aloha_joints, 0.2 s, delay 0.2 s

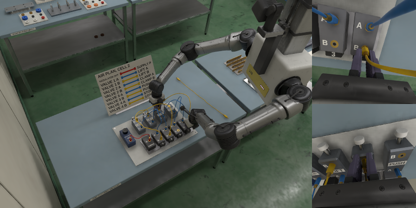R joints 56 35 -82 68 78 -67 -75, 566 -245 70, -5 16 -99, -96 -29 0, 14. L joints 72 10 -120 94 58 -44 27, 414 -48 72, 9 -28 -96, -96 -29 -1, 14. Torso joints 536. Base. Camera 937 839 1422, -21 -62 -76, -96 26 4
[1.258, 0.182, -2.101, 1.634, 1.005, -0.766, 0.477, 0.15, 0.984, 0.608, -1.434, 1.189, 1.364, -1.162, -1.317, 0.15, 0.536, 0.000, 0.000, 0.000]

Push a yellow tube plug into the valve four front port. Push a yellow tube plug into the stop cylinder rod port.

[1.244, 0.187, -2.108, 1.623, 0.981, -0.734, 0.484, 0.05, 0.988, 0.612, -1.431, 1.195, 1.370, -1.168, -1.319, 0.05, 0.534, 0.000, 0.000, 0.000]
